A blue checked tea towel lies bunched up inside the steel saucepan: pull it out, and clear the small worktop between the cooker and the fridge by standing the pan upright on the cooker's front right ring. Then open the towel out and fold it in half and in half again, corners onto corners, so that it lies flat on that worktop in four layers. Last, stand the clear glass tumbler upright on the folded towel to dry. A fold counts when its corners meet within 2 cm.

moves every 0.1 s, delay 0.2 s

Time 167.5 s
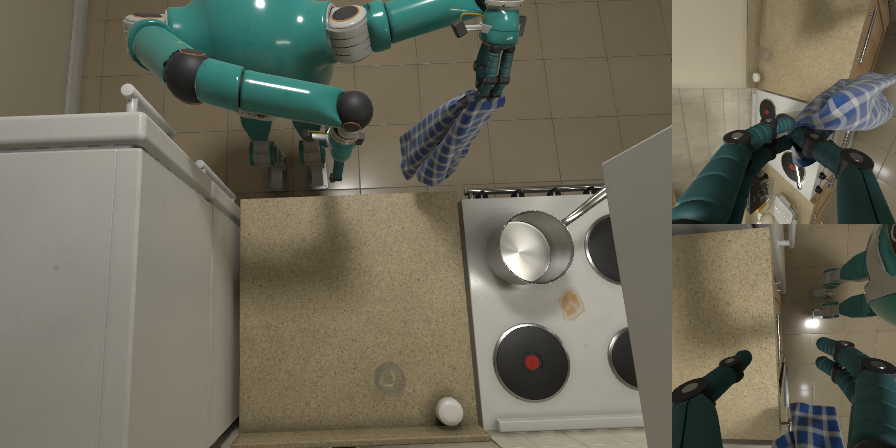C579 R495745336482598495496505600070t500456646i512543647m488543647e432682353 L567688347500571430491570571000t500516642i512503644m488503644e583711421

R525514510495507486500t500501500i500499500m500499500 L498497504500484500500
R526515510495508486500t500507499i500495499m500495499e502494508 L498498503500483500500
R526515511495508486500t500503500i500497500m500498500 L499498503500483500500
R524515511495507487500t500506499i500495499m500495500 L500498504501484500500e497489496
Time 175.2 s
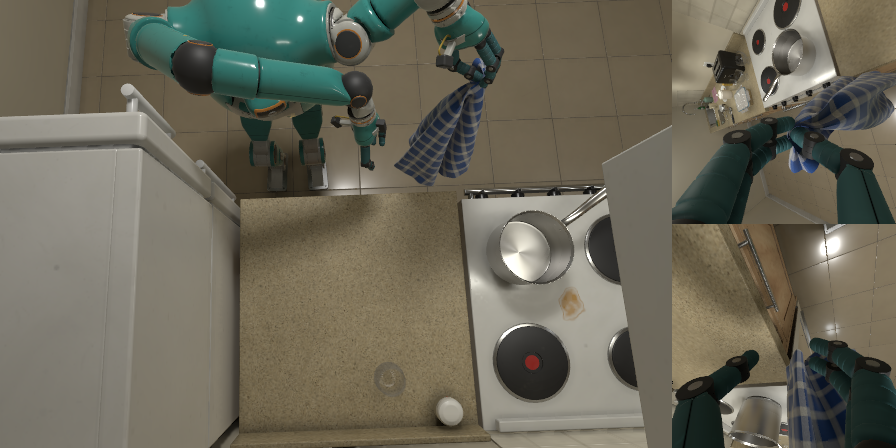C579 R520760346523595478525516595054t500464645i512536646m488535647e436681357 L566684354561572466434569528000t500516642i512503644m488503644e564681428

R523505505499503488500e505507498 L500500501
R524507504499503487500e507506501
R521508502499502490500e508505504
R517508500499501494500e510508503
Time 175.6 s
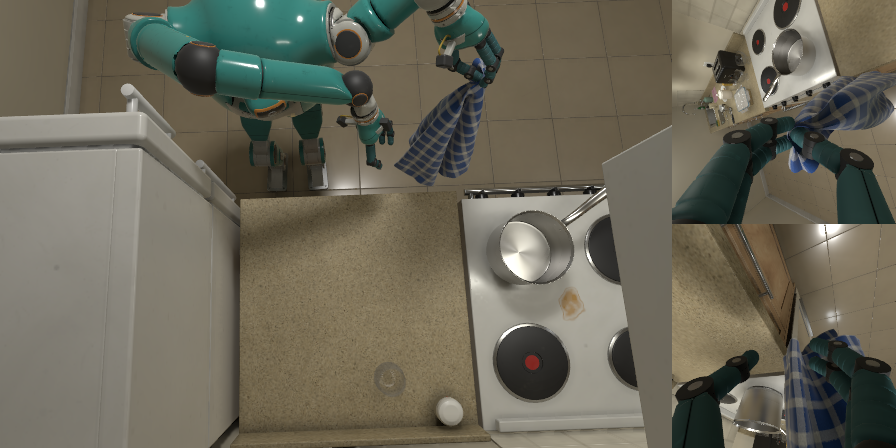C579 R527762347533591476530514594054t500464645i512536646m488535647e437683357 L566684354561572466434569528000t500516642i512503644m488503644e564681428

R515508497e510511501
R514509495e510513500
R512510494
R512510494
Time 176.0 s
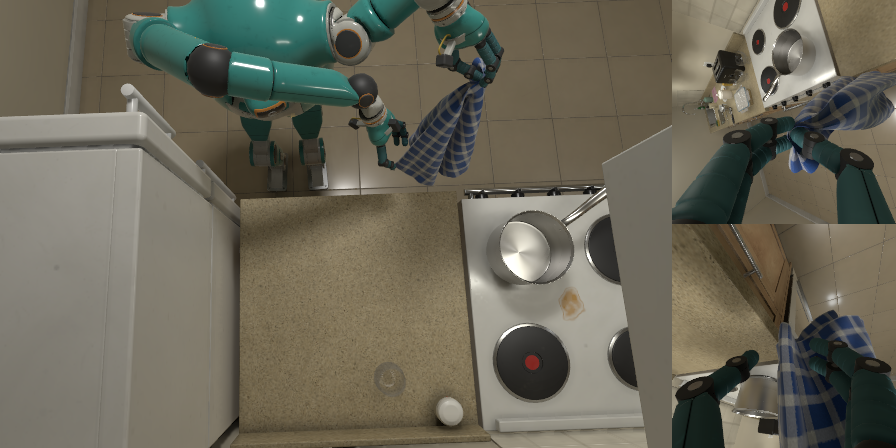C579 R535765347542587474534512593054t500464645i512536646m488535647e441686358 L566684354561572466434569528000t500516642i512503644m488503644e564681428

R512510494
R511508495
R506505497
hold
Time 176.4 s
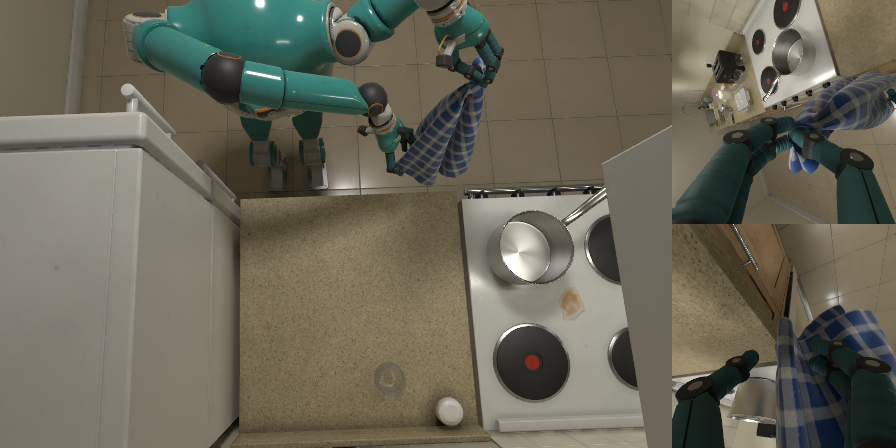C579 R541769344542587474534511593054t500464645i512536646m488535647e446693358 L566684354561572466434569528000t500516642i512503644m488503644e564681428

hold
hold
hold
hold
hold
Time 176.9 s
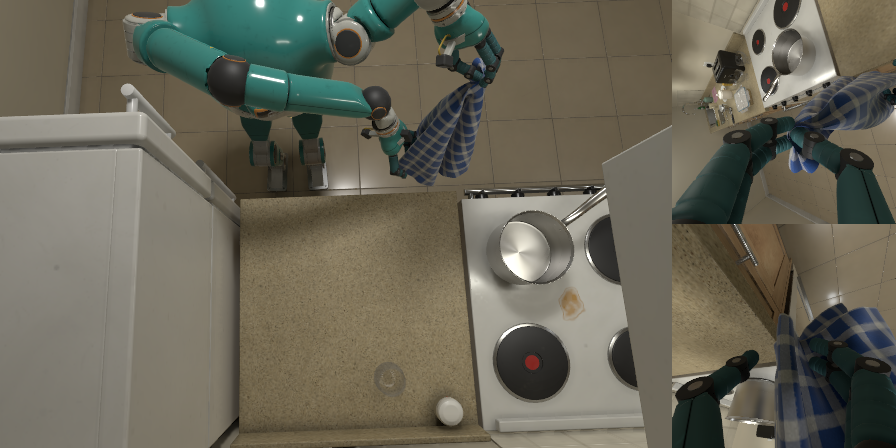C579 R542771344542587474534512593054t500464645i512536646m488535647e447695358 L566684354561572466434569528000t500516642i512503644m488503644e564681428

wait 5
Rt500505500i500495500m500495500
hold
Rt500505500i500495500m500495500
Rt500505500i500495500m500495500
Rt500505500i500495500m500495500
Rt500505500i500495500m500495500
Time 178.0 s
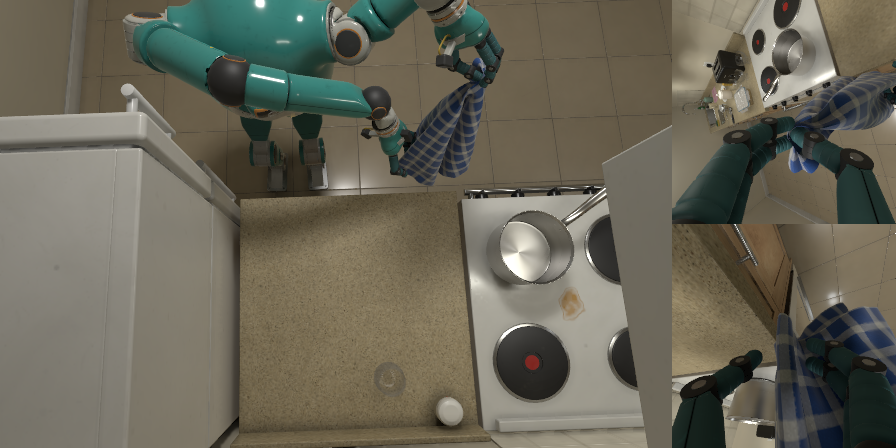C579 R542771344542587474534512593046t500468645i512531647m488531647e447695358 L566684354561572466434569528000t500516642i512503644m488503644e564681428

Rt500505500i500495500m500495500
Rt500505500i500495500m500495500
Rt500505500i500495500m500495500
Rt500505500i500495500m500495500
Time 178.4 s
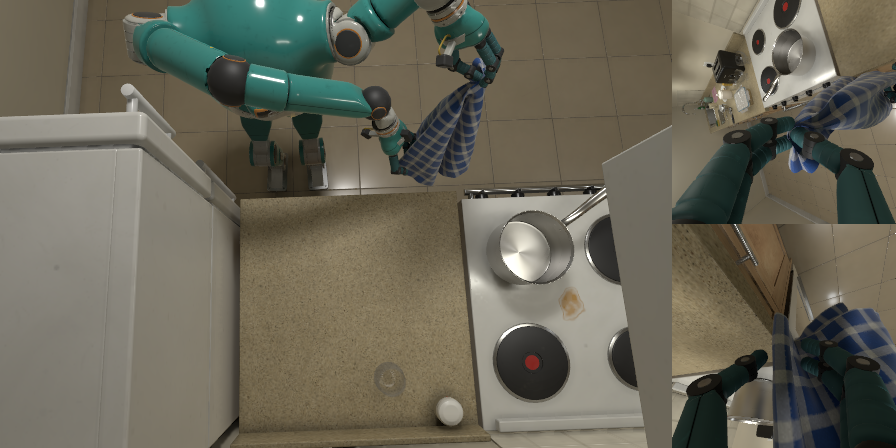C579 R542771344542587474534512593034t500474645i512526647m488525647e447695358 L566684354561572466434569528000t500516642i512503644m488503644e564681428

Rt500505500i500495500m500495500
Rt500505500i500495500m500495500
Rt500505500i500495500m500495500
Rt500505500i500495500m500495500
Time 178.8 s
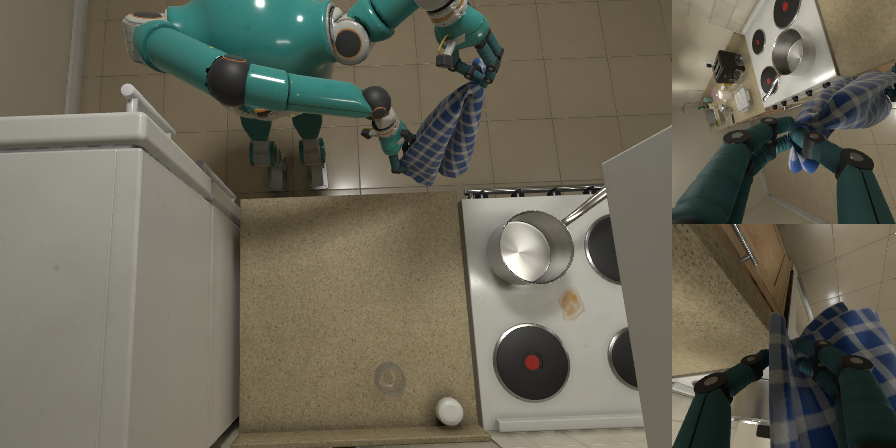C579 R542771344542587474534512593022t500480645i512520647m488519647e447695358 L566684354561572466434569528000t500516642i512503644m488503644e564681428

Rt500505500i500495500m500495500
Rt500505500i500495500m500495500
Rt500505500i500495500m500495500
Rt500505500i500495500m500495500
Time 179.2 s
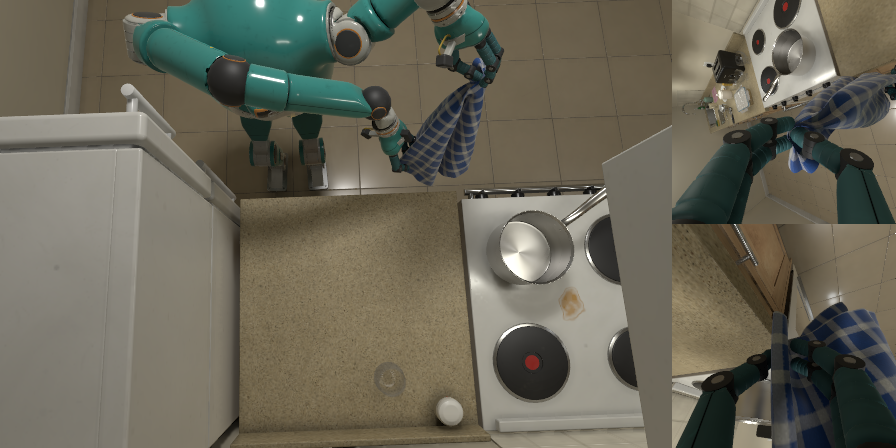C579 R542771344542587474534512593010t500486645i512514647m488514647e447695358 L566684354561572466434569528000t500516642i512503644m488503644e564681428

Rt500505500i500495500m500495500
Rt500505500i500495500m500494500
Rt500506500i500494500m500494500
Rt500502499i500493499m500493499
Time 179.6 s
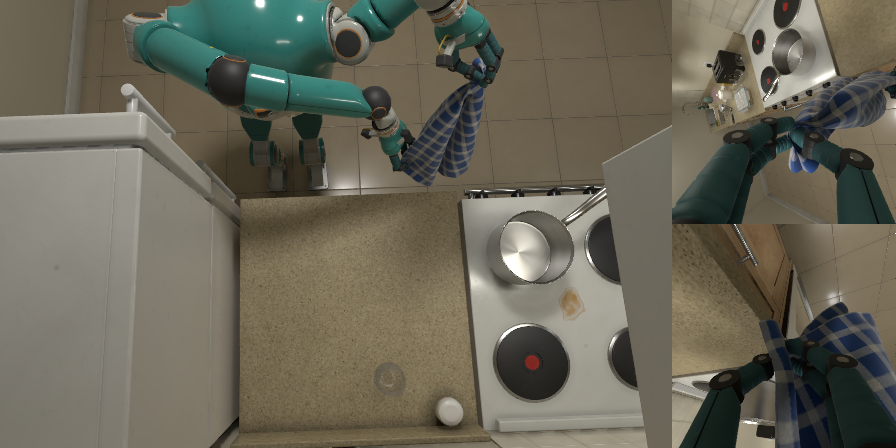C579 R542771344542587474534512593000t500491646i512509647m488509647e447695358 L566684354561572466434569528000t500516642i512503644m488503644e564681428

Ri500491498m500492498
Rt500512494i500490495m500490495
Rt500524488i500483491m500483491
Rt500533480i500475486m500476486
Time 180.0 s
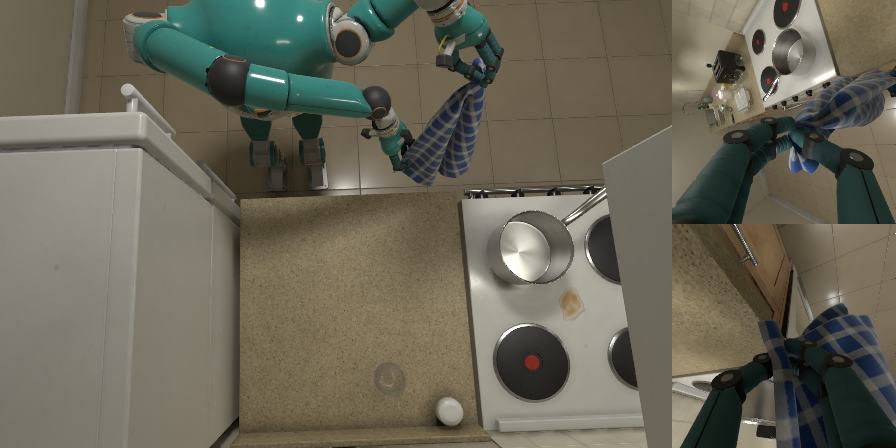C579 R542771344542587474534512593000t500490647i512508649m488506648e447695358 L566684354561572466434569528000t500516642i512503644m488503644e564681428

Rt500534479i500474485m500475485
hold
hold
hold
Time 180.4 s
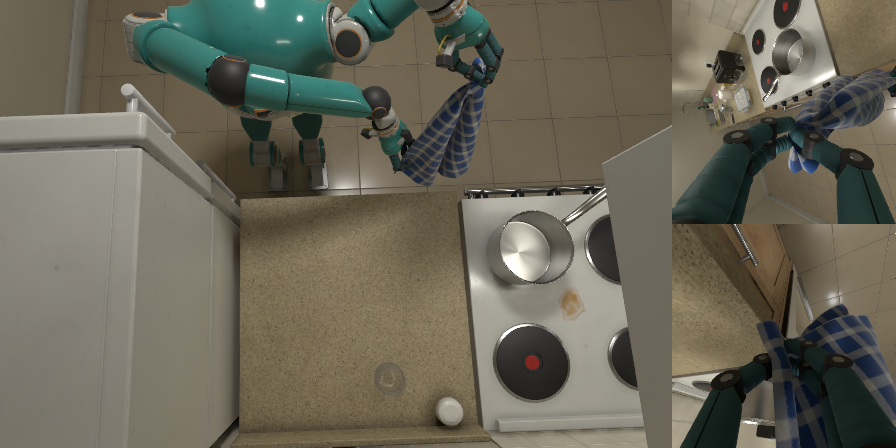C579 R542771344542587474534512593000t500491647i512508648m488506648e447695358 L566684354561572466434569528000t500516642i512503644m488503644e564681428

hold
hold
hold
hold
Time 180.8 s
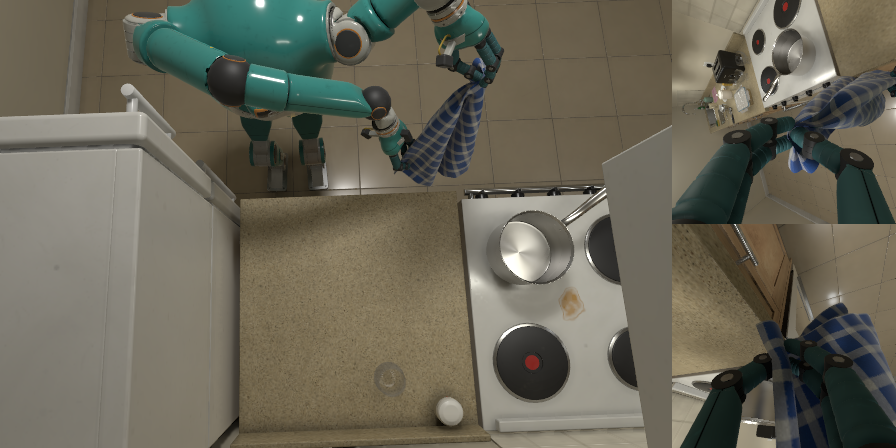C579 R542771344542587474534512593000t500491647i512508648m488506648e447695358 L566684354561572466434569528000t500516642i512503644m488503644e564681428

R491493500500499504500 L500504499500504500500
R482486500500498508500 L501509498501509500500
R473479499500497511500 L502513497502513500500e512517503
R465474498500496515500 L502517496503515500500e510518508
R460470499501496517500 L502518496503517500500e513522507
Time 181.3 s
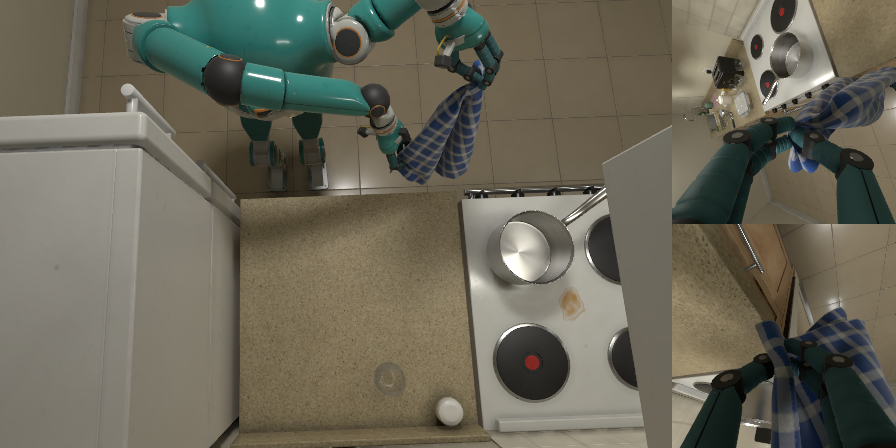C579 R538768344537589475532514594000t500491647i512508648m488506648e445693357 L566686354558572462436569533000t500516642i512503644m488503644e567684428

R460470499501496517500 L502518496503518501500
R462470499500495517500 L502518496503518501500
R463469499500495517500 L502518495503518500500
R464466499500496514500 L502516496504517501500
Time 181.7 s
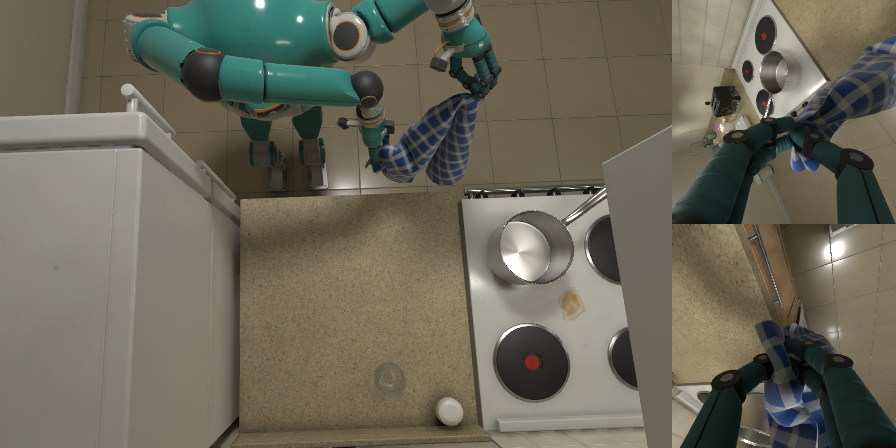C579 R521756343517596477522519596000t500491647i512508648m488506648e438685356 L567694351547574452447567551000t500516642i512503644m488503644e572694431

R467464499499496511500e485485501 L502514497506516503500
R469462499499496510500e485488499 L503513496507516503500e506510499
R471462499499496510500e487488501 L503513496507516503500e506510496
R472462499499496510500 L503513496508516503500
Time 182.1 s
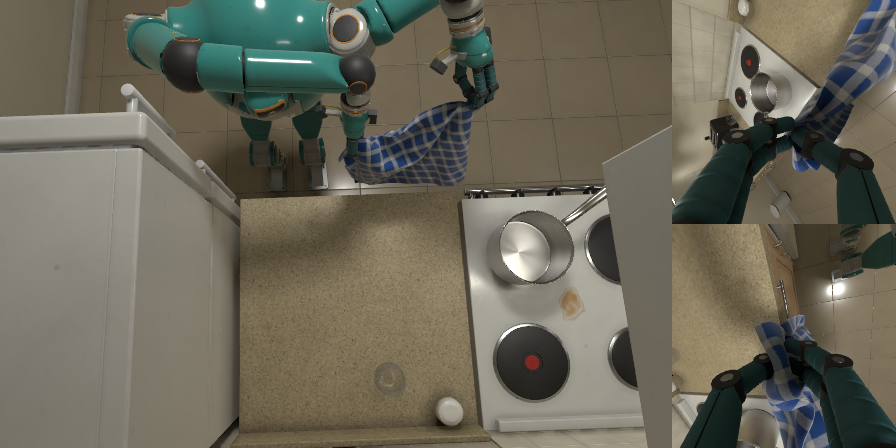C579 R505741343499597476510524597000t500491647i512508648m488506648e431678356 L568701349532578446461563568000t500516642i512503644m488503644e575701435

R472463500499497510500 L503512496507516503500
R472463499499497509500 L502511496506516503500
R474466499499496508500m500475486 L502511496506515502500
R480473500499497507500 L502509497505511502500
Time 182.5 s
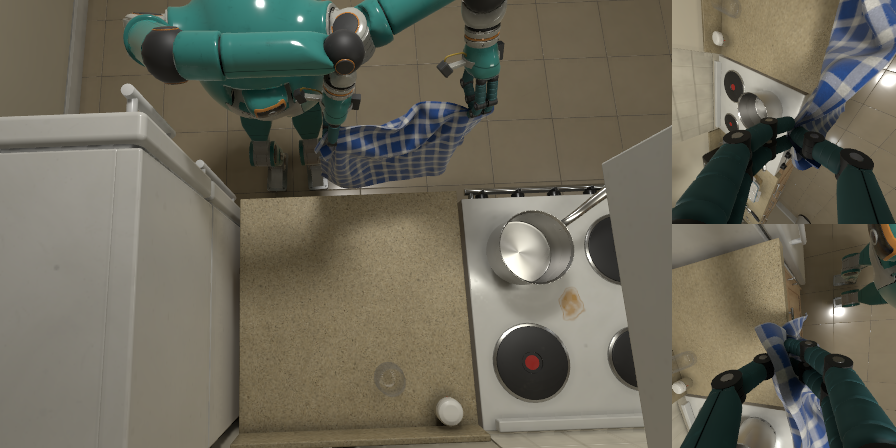C579 R493724342487596475501526597000t500491647i512508648m488506648e425672358 L569707347515585449477553582000t500516642i512503644m488503644e577704433

R487483500500499505500 L501506498504507501500
R494492500 L500503499502504500500
hold
hold
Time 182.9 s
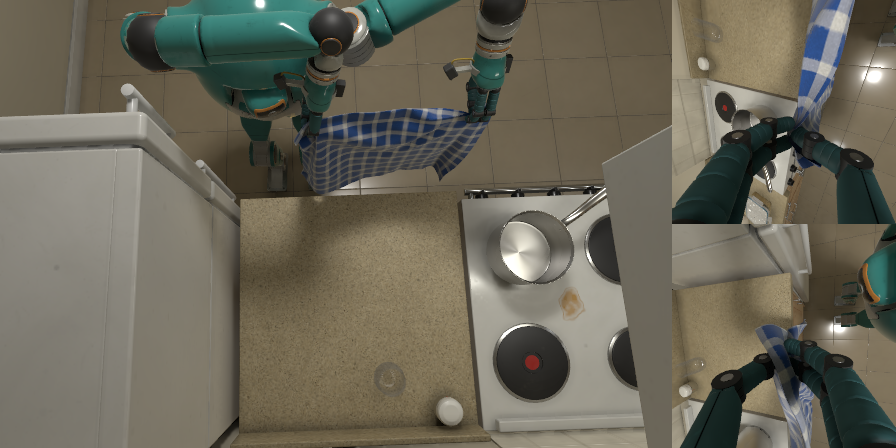C579 R483712342479594473495526596000t500491647i512508648m488506648e421668361 L569711346504589454491546588000t500516642i512503644m488503644e578705432

hold
hold
hold
hold
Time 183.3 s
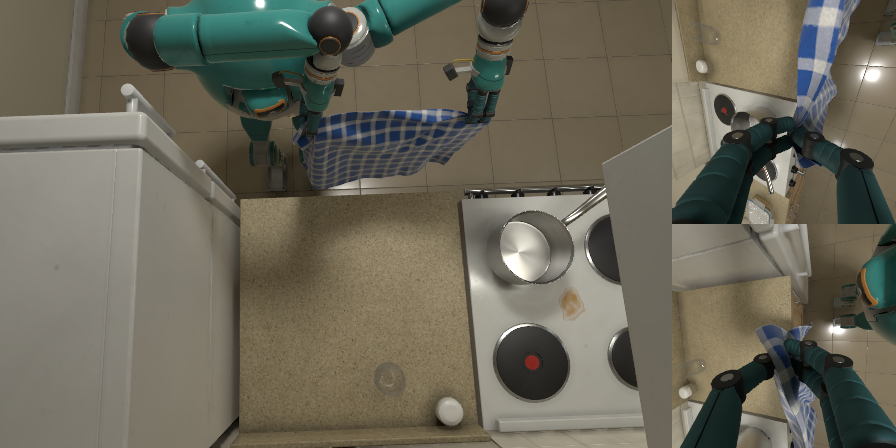C579 R483712342478594473495526596000t500491647i512508648m488506648e421668361 L569712346504589454492546589000t500516642i512503644m488503644e578705431

hold
hold
hold
hold
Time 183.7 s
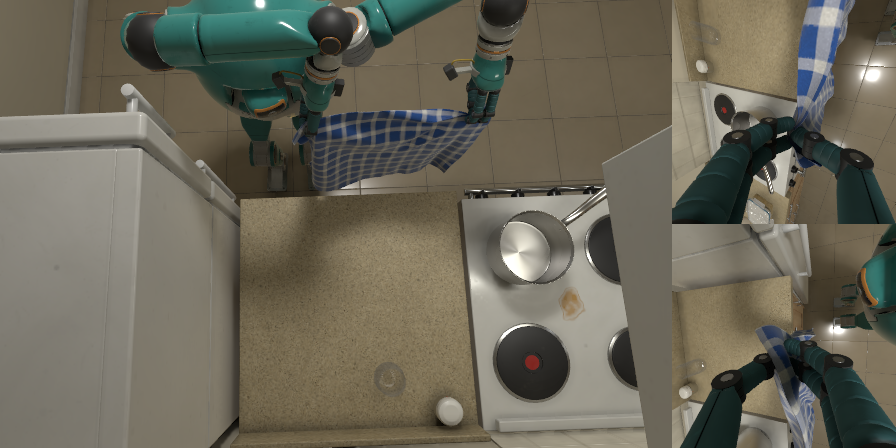C579 R483712342478594473495526596000t500491647i512508648m488506648e421668361 L569712346504589454492546588000t500516642i512503644m488503644e578705431

hold
hold
hold
hold
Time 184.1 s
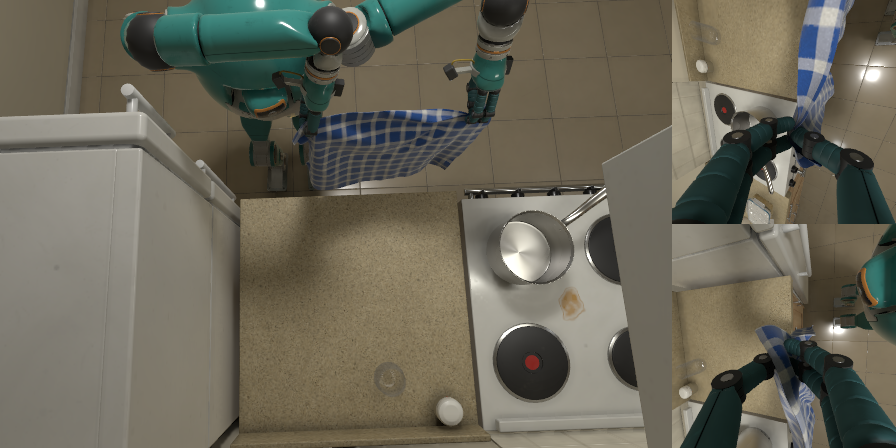C579 R483712342478594473495526596000t500491647i512508648m488506648e421668361 L569712346504589454492546588000t500516642i512503644m488503644e578705431

hold
hold
hold
hold
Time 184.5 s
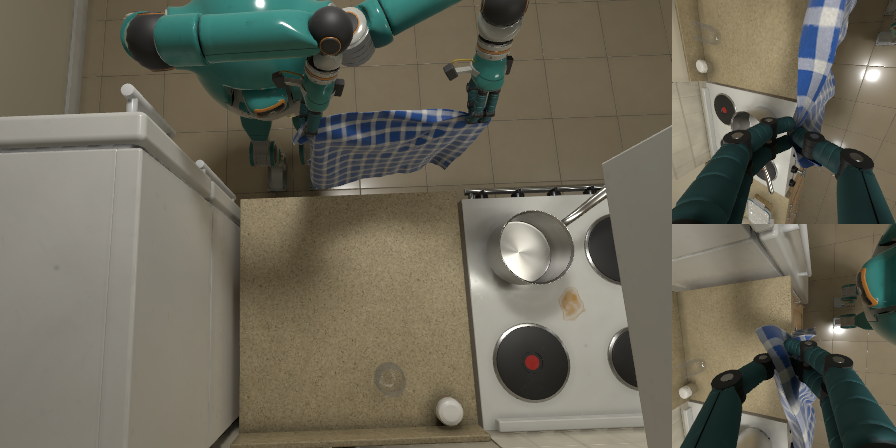C579 R483712342478594473495526596000t500491647i512508648m488506648e421668361 L569712346504589454492546588000t500516642i512503644m488503644e578705431

hold
hold
hold
hold
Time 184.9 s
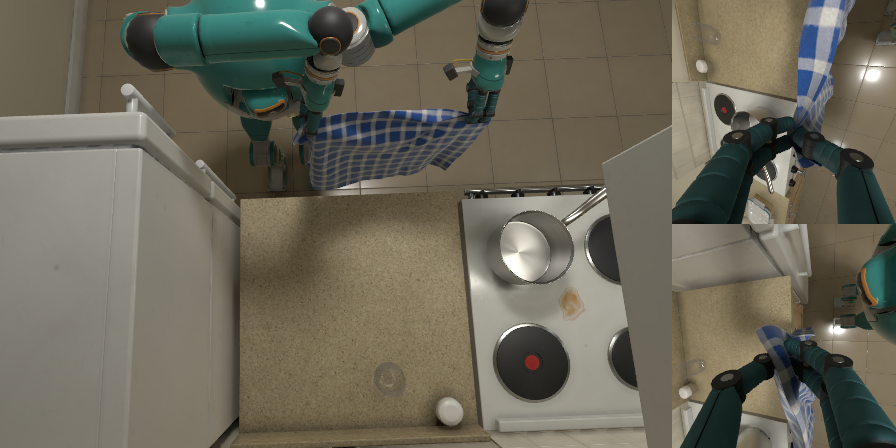C579 R483712342478594473495526596000t500491647i512508648m488506648e421668361 L569712346504589454492546588000t500516642i512503644m488503644e578705431

hold
hold
hold
hold
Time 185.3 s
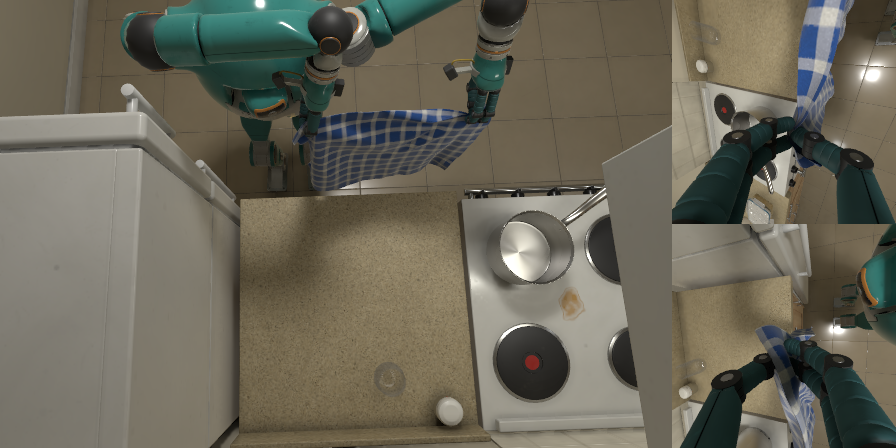C579 R483712342478594473495526596000t500491647i512508648m488506648e421668361 L569712346504589454492546588000t500516642i512503644m488503644e578705431

hold
hold
hold
hold
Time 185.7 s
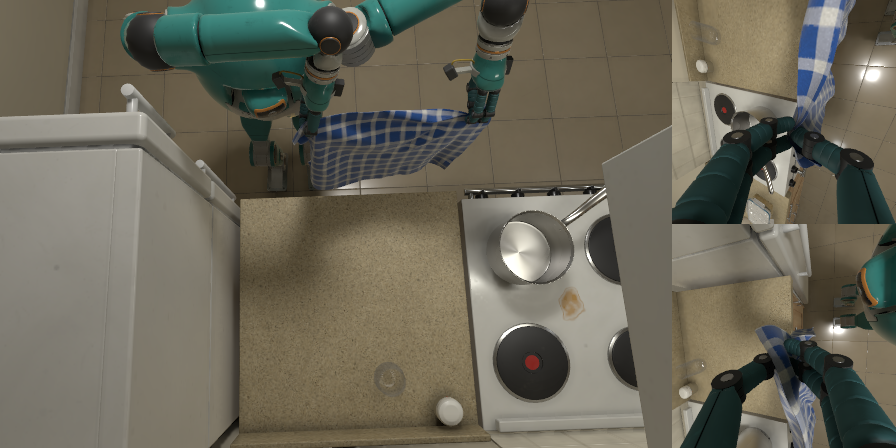C579 R483712342478594473495526596000t500491647i512508648m488506648e421668361 L569712346504589454492546588000t500516642i512503644m488503644e578705431

hold
hold
R500501500500500501500 L500502500
R497510499502500505500 L498510499503500501500
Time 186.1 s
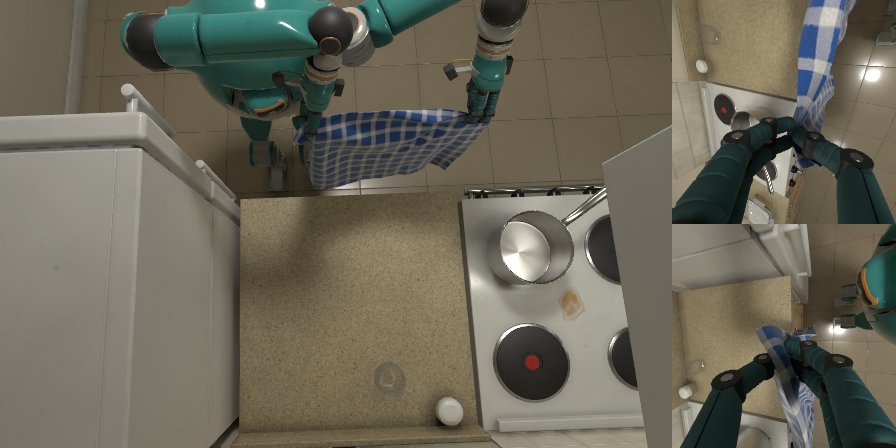C579 R483712342478594473495526596000t500491647i512508648m488506648e421668361 L569712346504589454492546588000t500516642i512503644m488503644e578705431

R493521498504501509500 L495520498506500501500
R491529497506502513500 L492528496508500501500
R490533497508503515500 L491532496509500501500
R489535497508503516500 L491534497510500501500
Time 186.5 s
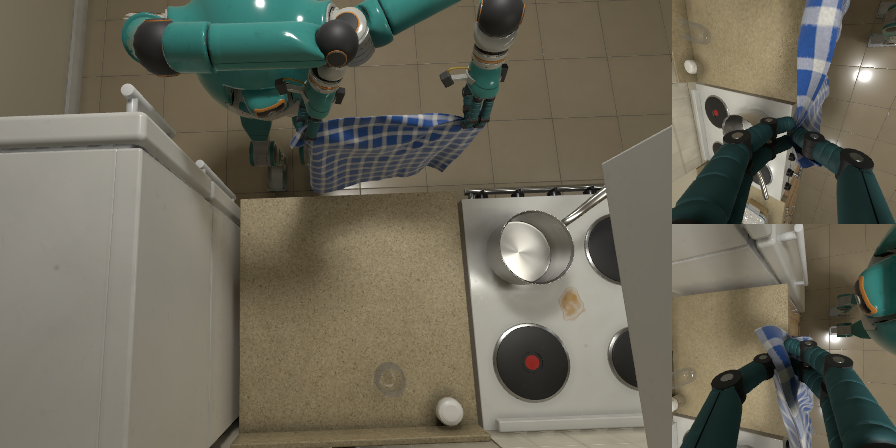C579 R481718342469592477493522597000t500491647i512508648m488506648e423670359 L567718346503591460492541591000t500516642i512503644m488503644e578704431

R489534497507503516500 L492533497510501501500
R491528498506502513500e517516497 L493527497508501501500
R494521498505502510500e512510502 L494521498506500501500
R497511499e507504502 L497511499
